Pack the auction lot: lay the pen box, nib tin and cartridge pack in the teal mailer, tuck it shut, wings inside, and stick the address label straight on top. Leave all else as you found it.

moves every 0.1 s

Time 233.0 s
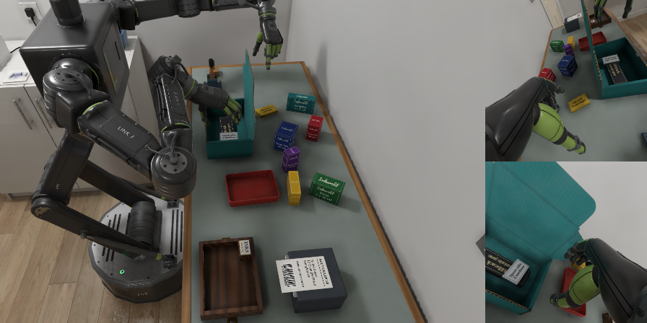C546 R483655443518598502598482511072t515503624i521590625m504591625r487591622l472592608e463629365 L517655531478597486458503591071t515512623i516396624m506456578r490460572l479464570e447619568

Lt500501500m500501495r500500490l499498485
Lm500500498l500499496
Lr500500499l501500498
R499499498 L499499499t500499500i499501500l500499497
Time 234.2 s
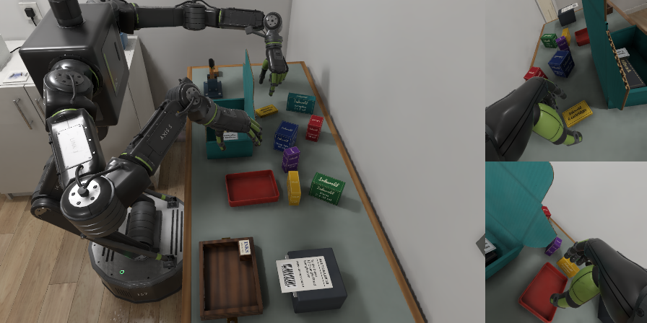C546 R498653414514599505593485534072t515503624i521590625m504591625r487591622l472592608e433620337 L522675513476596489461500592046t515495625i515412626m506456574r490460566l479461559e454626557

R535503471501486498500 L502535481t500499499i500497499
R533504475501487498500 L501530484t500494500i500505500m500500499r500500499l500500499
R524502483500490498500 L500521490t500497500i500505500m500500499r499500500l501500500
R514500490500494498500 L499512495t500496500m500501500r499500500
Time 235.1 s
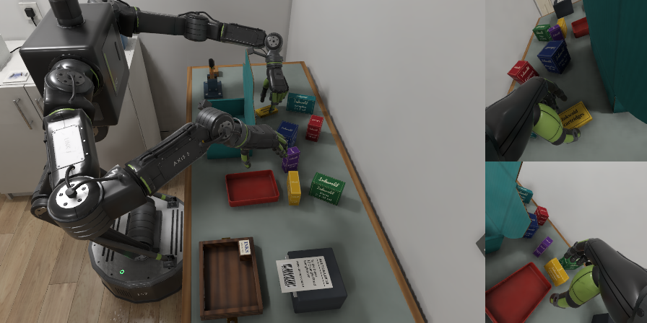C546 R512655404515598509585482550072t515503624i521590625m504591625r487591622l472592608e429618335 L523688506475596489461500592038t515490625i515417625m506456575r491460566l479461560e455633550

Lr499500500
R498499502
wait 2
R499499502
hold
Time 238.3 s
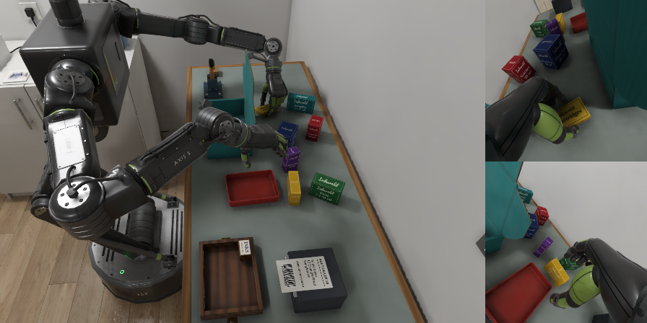C546 R512655404515598509585483550072t515503624i521590625m504591625r487591622l472592608e429619335 L522692507475596489461500592026t515484624i516430625m506456572r490460563l479461557e455635550

Re501497500 L495464512t500495499i500505499m500500497r500500497
L494460517m500500497l500500498
L493460521m500500497r500499498l500499498
L491461525
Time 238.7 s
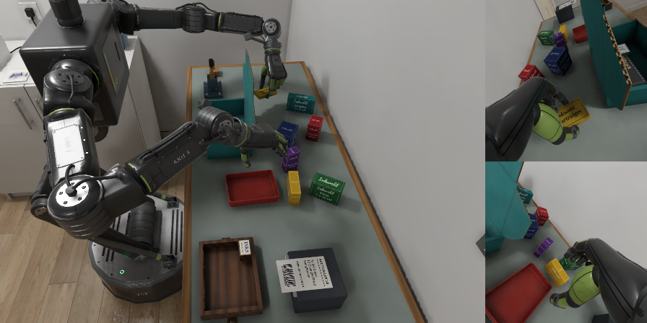C546 R512655405515598509585482550072t515503624i521590625m504591625r487591622l472592608e429618335 L520676514476596489461500592027t515485624i515430625m506456568r490460560l479460555e453628558

L490464526500499500500
L488466526500498500500
L485468525500497500500t501493500i501506499
L479471525500494501500t501492500i501507499r500499499e479487527
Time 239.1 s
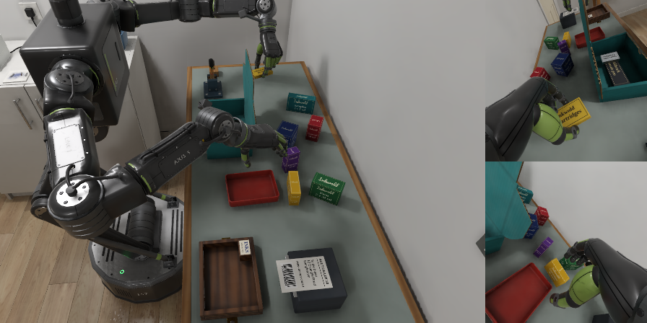C546 R512655405515598509585482550072t515503624i521590625m504591625r487591622l472592608e429618335 L515661525476597489458500591027t515485624i515430625m506456567r490459560l479460554e447622568

L474474524500491501500t501493500i501506499m500499499
L470478521500488500500t500494499i500506499
L467482517500486500500i500507499
L467485510499485501500t501492499i501508499l500499499
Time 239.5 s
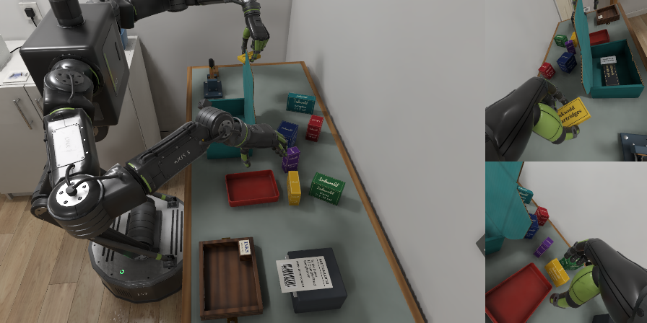C546 R512655405515598509585482550072t515503624i521590625m504591625r487591622l472592608e429618335 L503652534479597486443500582027t515485624i515430625m506455566r490458559l479460554e431618582

L469488503499485501500t501491499i501509498m500500499r500499498
L472492495500484500500t501489499i501510498m500500498l500499498
L475496489500483500500t501488499i501511498r500499498
L478498484500483501500i502511497m500500498
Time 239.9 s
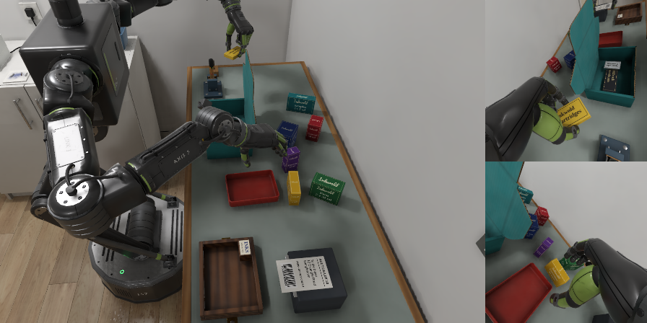C546 R512655405515598509585483550072t515503624i521590625m504591625r487591622l472592608e429618335 L491648532483596480425500566027t515484624i515430625m506455564r490457557l478458552e416617591

L479498482500483501500i502512497r499499499l500500499
L479499480499484500500
L478500479499483500500
L479501479500483500500
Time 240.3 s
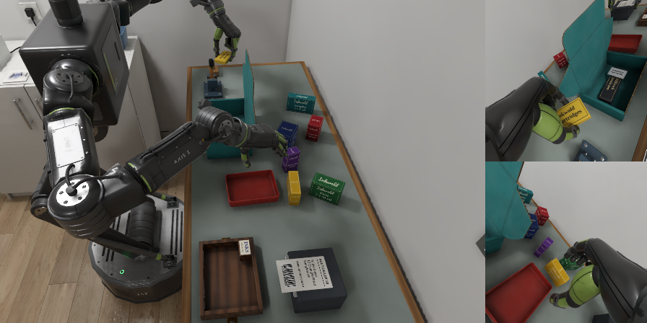C546 R512655405515598509585483550072t515503624i521590625m504591625r487591622l472592608e429618335 L482648523488596476410500544027t515484625i515430625m506455563r490457556l478458551e409615593

L481501478500484500500
L484502475500485500500e506496499
L488504472500486500500
L493506468499488500500
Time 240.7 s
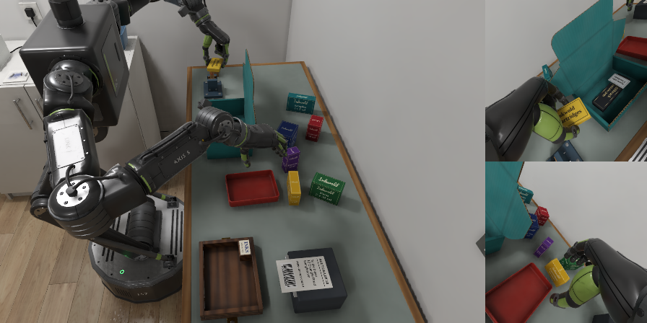C546 R512655405515598509585483550072t515503624i521590625m504591625r487591622l472592608e429618335 L476650512494597475403500523027t515484625i515430625m506455563r489457556l478458551e411614593

L498508463499489501500
L503510460500491501500t501489498i501509498r500500499
L507511459500493500500t501490499i501508499
L508514461500493500500t501492499i501507499
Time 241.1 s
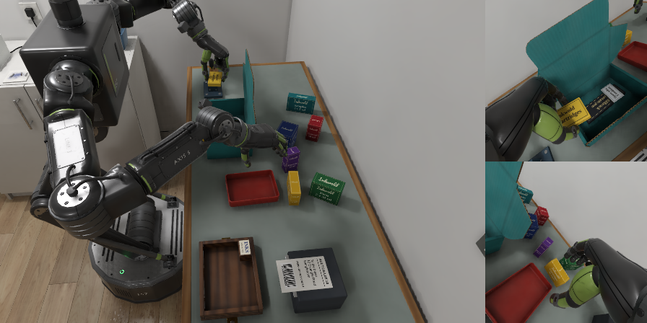C546 R512655405515598509585483550072t515503624i521590625m504591625r487591622l472592608e430618335 L477654495497596473400499509027t515484624i515430625m506455563r490457556l478458551e430618584

R498499500 L508516464500494500500t500495499i500505499m500500501r500501501l501500501
L508521469500495499500i500506499m500500502r500501502l501501502
L508526475500496499500m500500503r500501503
L508532482t501494500
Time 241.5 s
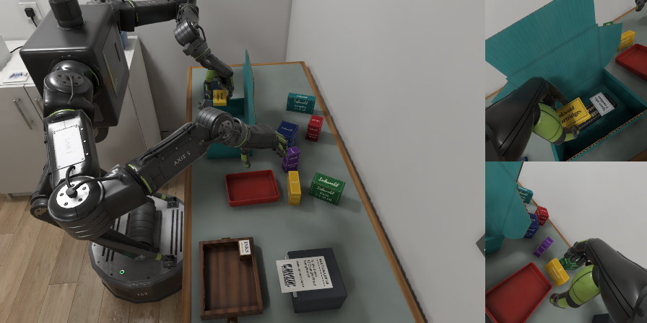C546 R512655404515598509585482550072t515503624i521590625m504591625r487591622l472592608e429618335 L482664481499596473400500501027t515485624i515430625m506455565r490458558l478459552e444625571

L508537489500499500500t501492500i501507499e506520487
L507536494t501491499i501509498m500500499r500500499
L506531497t500490499i501510498m500500498r500499498l500499499
L504522499t500489499i501511498
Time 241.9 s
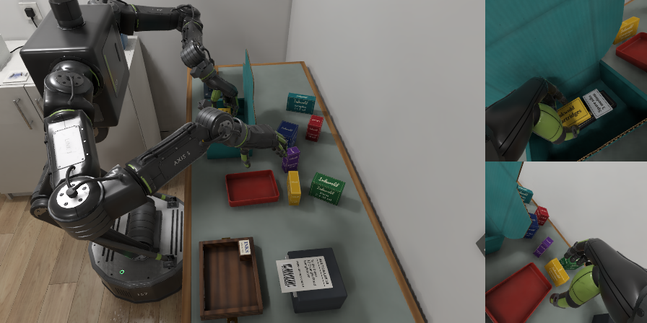C546 R512655404515598509585483550072t515503624i521590625m504591625r487591622l472592608e429618335 L485680477499596473400499501027t516484624i515430625m506455565r490458558l478459553e445634566

L502512500t500493499i501507498l500499499
L500505501t500494500i501506499
Lt500495499i501505499m500500501r500501501l501500501
Lm500500502l501501502
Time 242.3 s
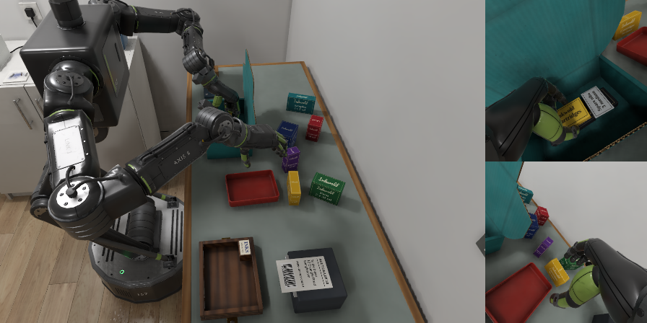C546 R512655404515598509585482550072t515503624i521590625m504591625r487591622l472592608e429618335 L486683477499596473400500501027t515485625i515430625m506455564r490457557l478458552e445636566

Lr500501502
hold
L499500501
L499502501
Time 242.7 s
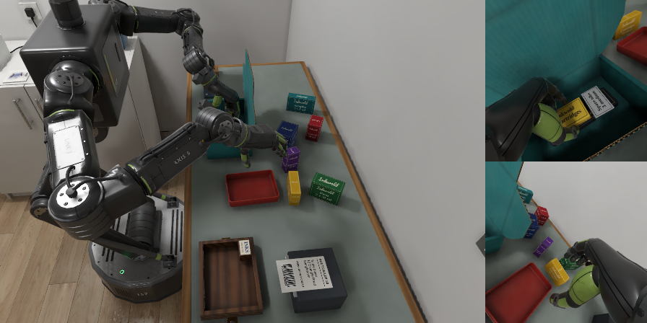C546 R512655404515598509585482550072t515503624i521590625m504591625r487591622l472592608e429618335 L486684477499596473400500501027t515485624i515430625m506455566r490458559l479459554e445636566

L500506501
L500509502
L500509501e499502499
L499507501
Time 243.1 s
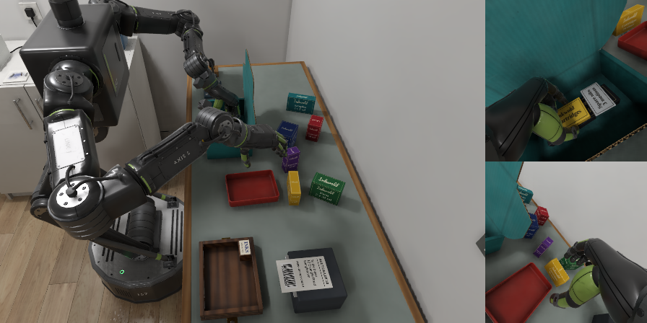C546 R512655404515598509585482550072t515503624i521590625m504591625r487591622l472592608e429618335 L487688477499596473400500501027t515485624i515430625m506455566r490458559l479459554e444637566

L499504500
L499503501
hold
L499500501500499500500
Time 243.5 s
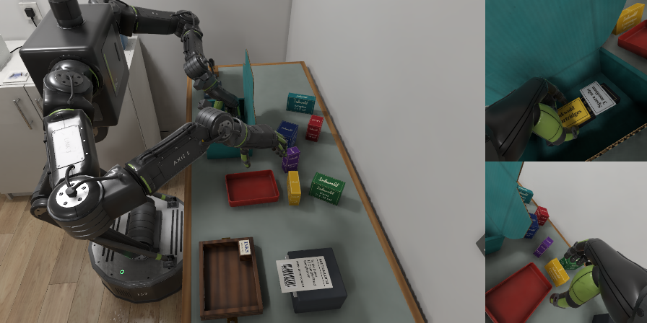C546 R512655404515598509585482550072t515503624i521590625m504591625r487591622l472592608e429618335 L487689477500596473400500500027t515485624i515430625m506455566r490458559l479459554e444638566

Lt500493500i501507499
Lt500491500i501508499r500500499
Lt501493500i501506499m500500499l500500499
Lt500498500i500502500m500500499l500500499
Lt500501500i500499500m500500501r500500501l500500501
Lt500504500i500496500m500500501r500500501l500500501
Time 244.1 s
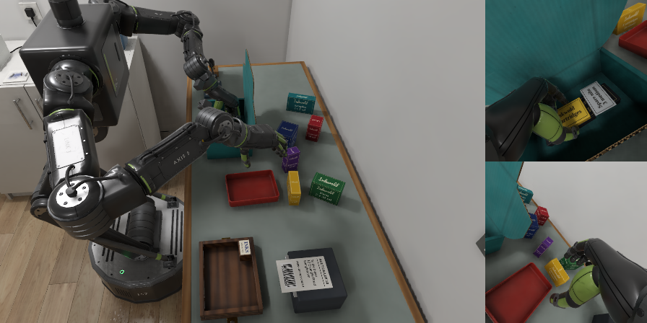C546 R512655404515598509585482550072t515503624i521590625m504591625r487591622l472592608e429618335 L487689477500596473400500500029t515486625i515429626m506456566r490458559l478459553e444638566

Lt500505500i500495500
Lt500508500i500487500m500501503r500500502l501501502
Lt500503500i500490500m500501505l501502503
Lt500500499m500500506
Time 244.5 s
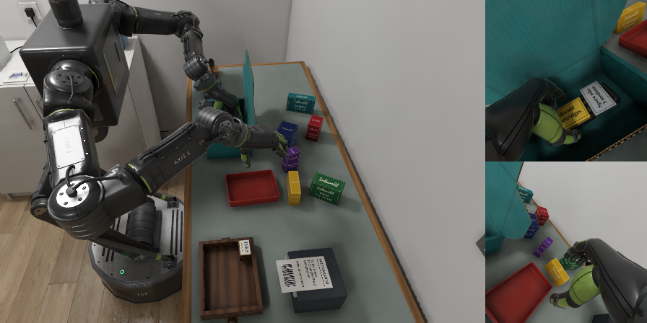C546 R512655404515598509585482550072t515503624i521590625m504591625r487591622l472592608e429618335 L487689477500596473400500500040t515492625i515417626m506457570r490458561l479461556e444638566

Lt500498500m500500505r500500502l500501502
Lt500498500l500500502
Lr500500502
Lm500500501r500500502l500500502
Lr500500502
Rl500501500
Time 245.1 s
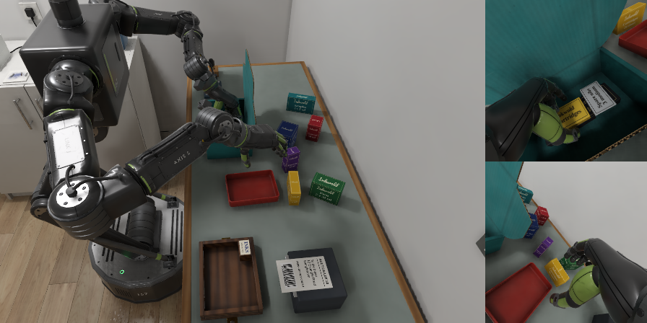C546 R512655404515598509585482550072t515503624i521590625m504591625r487591622l472592608e429618335 L487689477500596473400500500038t515490624i515417626m506456574r490458564l479462559e444638566

R499499502502500501500 L499496501r500501501l500499501
R498499503505501502500t500499500i500501500m500501500r500501500l500501499 L499493501r500501501
R497499505509502504500 L499487501
R496499506512503506500t500498500i500502500m500502500r500502500l500503499 L499482502
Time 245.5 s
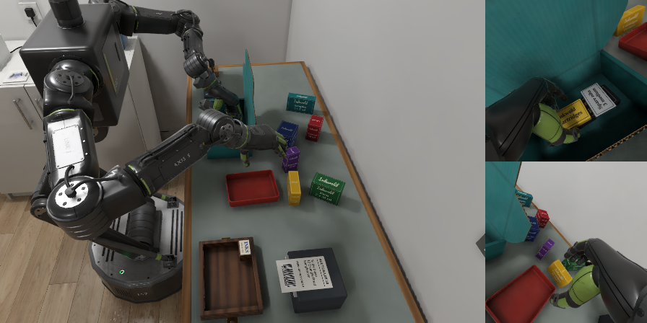C546 R511655406512598517586482547074t515503624i521591625m504591625r487592622l473590609e429618335 L487686477500596473400500500038t515490624i515417626m506456574r490459566l478461560e444637566

R495499507514504507500 L499477503
R495499508515504507500t500498500i500502500m500502500r500502500l500505498 L498474505
R496500508515504507500t500498500 L498474507e501483506
R496501508515504507500t500498500i500502500m500502500r500502500l500502499 L499476508
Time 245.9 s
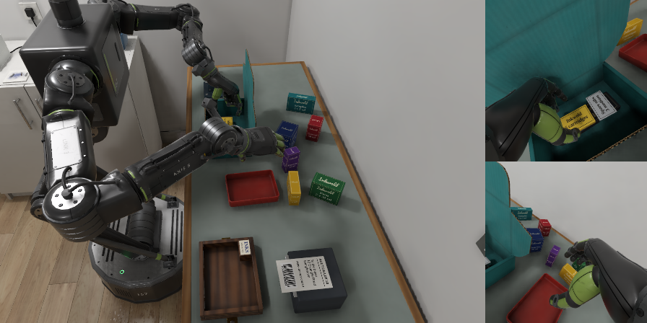C546 R510655409503593537591482538078t515501624i521593625m504593625r487594622l473594607e427619334 L486676479500596473400500500038t515490624i515417626m506456574r490459566l478461560e445631568

R495501508514504508500 L500481508
R495501508514505508500t500498500i500502500m500502500r500502500l499503499 L499485506
R495501508515505507500 L499490505
R494501508515504507500t500498500i500502500m500502500r500502500l499504498 L499494503
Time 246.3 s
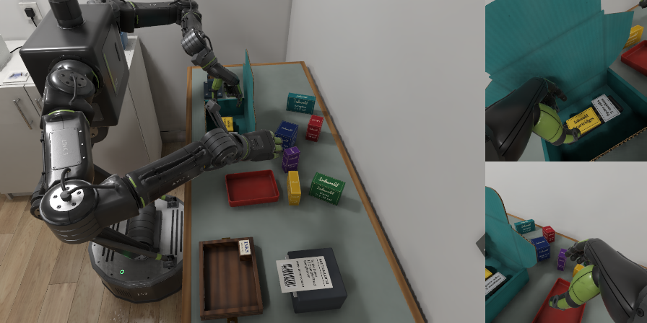C546 R508656414496582557595485528082t515498624i521595625m504595625r487595622l472596607e425620334 L487669482500596473400500500038t515490624i515417626m506456574r490459566l478461560e444627570

R494501508515504507500l500502499 L499497502
R494502508515504507500t500498500i500502500m500502500r500502500l500502499
R495502508515504507500
R495501509515504507500t500498500i500502500m500502500r500502500l500503498
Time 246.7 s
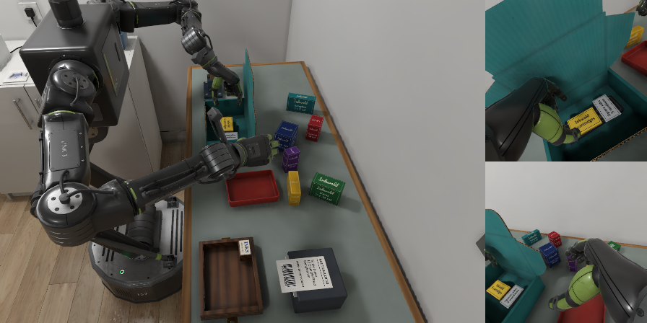C546 R506656417492566575598490519086t515496624i521597625m504597625r487597622l472596606e423621333 L487669482500596473400500500038t515490624i515417626m506456574r490459566l478461560e444627570

R494502511514504507500
R494502513513504507500t500499500i500501500m500502500r500502500l500503499
R493502517512503506500
R493502521510502504500
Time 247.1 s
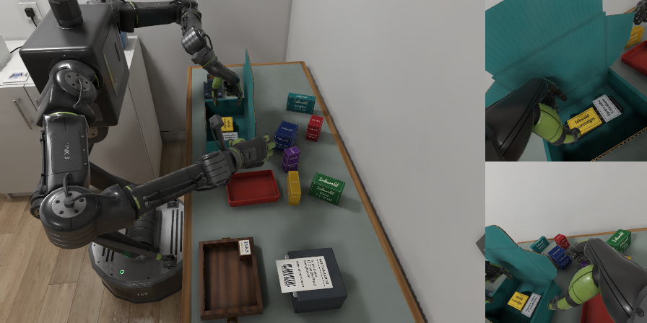C546 R503657423490549587599497512089t515495624i521599625m504599625r487599622l473598606e423624334 L487669482500596473400500500038t515490624i515417626m506456574r490459566l478461560e444627570

R493502525506502503500
R494503526503501502500e513501505
R495501520502501501500
R495499512
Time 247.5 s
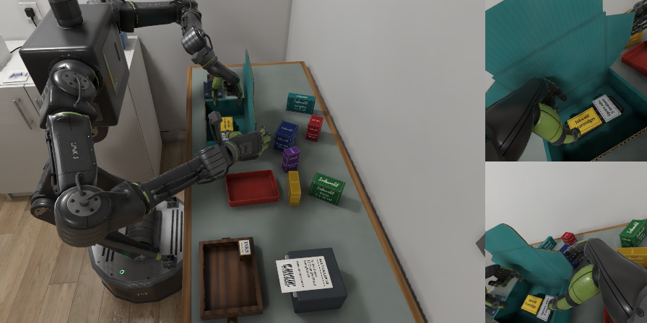C546 R501658433491542590599500510090t515495624i521599625m504599625r487600622l472599605e428625336 L487669482500596473400500500038t515490624i515417626m506456574r490459566l478461560e444627570

R496499506
hold
hold
hold
R497499500
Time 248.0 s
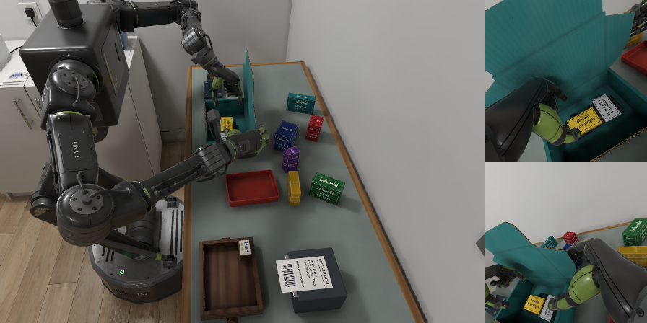C546 R500658434491542590599500510090t515495624i521599625m504599625r487600622l472599605e428624336 L487669482500596473400500500038t515490624i515417626m506456574r490459566l478461560e444627570

R495499500
R491499499
R487500499
R485499500
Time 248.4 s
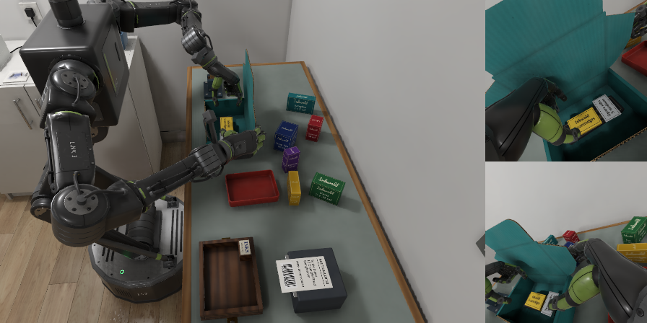C546 R497658434491542590600500510090t515495624i521599625m504599625r487600622l472599605e426623335 L487669482500596473400500500038t515490624i515417626m506456574r490459566l478461560e444627570

R483499501
R483499503
R484499505
R486499506
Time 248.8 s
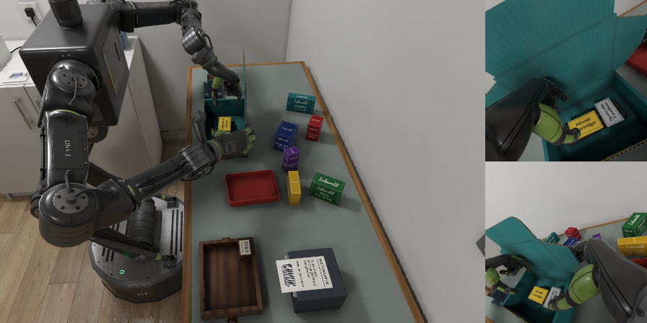C546 R491659434491542590600500510090t515495624i521599625m504599625r487600622l472599605e423620333 L487669482500596473400500500038t515490624i515417626m506456574r490459566l478461560e444627570

R488499507
R491498506
R494498505
hold
